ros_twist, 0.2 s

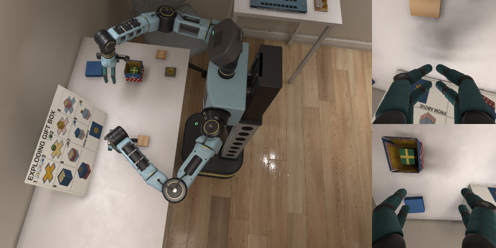R 579 -52 965, 10 1 -100, -8 100 1, 102, tips 19 -59 131, 19 59 131, -19 58 132, -19 -59 132. L 514 269 872, 30 -19 -94, -7 97 -22, 6, tips 19 11 131, 19 -11 131, -19 -12 131, -19 11 131. Base. Camera 160 630 2118, 3 -37 -93, -99 -13 2

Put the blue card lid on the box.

right_twist: {linear: {x: 0.080, y: -0.082, z: -0.028}, angular: {x: -0.02, y: -0.23, z: 0.06}}
right_gripper: {position: 0.104}
right_thumb: {thumb_x: 0.000, thumb_y: 0.000, thumb_z: 0.000}
right_index: {index_x: 0.000, index_y: 0.000, index_z: 0.000}
right_middle: {middle_x: 0.000, middle_y: 0.000, middle_z: 0.000}
right_ring: {ring_x: 0.000, ring_y: 0.000, ring_z: 0.000}
left_twist: {linear: {x: 0.000, y: 0.000, z: 0.000}, angular: {x: 0.00, y: 0.00, z: 0.00}}
left_gripper: {position: 0.006}
left_thumb: {thumb_x: 0.000, thumb_y: 0.000, thumb_z: 0.000}
left_index: {index_x: 0.000, index_y: 0.000, index_z: 0.000}
left_middle: {middle_x: 0.000, middle_y: 0.000, middle_z: 0.000}
left_ring: {ring_x: 0.000, ring_y: 0.000, ring_z: 0.000}
cmd_vel: {linear: {x: 0.000, y: 0.000}, angular: {z: 0.00}}
